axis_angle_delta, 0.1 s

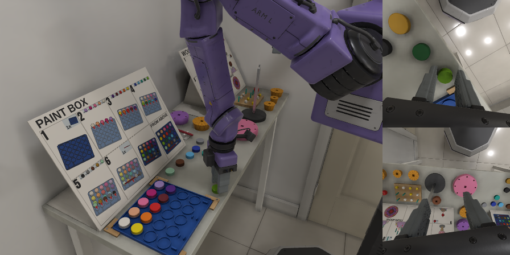R 384 -127 1089, 0 0 -100, -50 87 0, 60. L 287 287 806, 0 0 -100, -87 50 0, 34. Base. Camera -70 778 1335, 60 -63 -50, -73 -69 0

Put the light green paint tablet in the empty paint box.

right position: 0.0 0.0 0.0
left position: -0.1 0.1 -0.7
base: 0.0 0.0 0.0
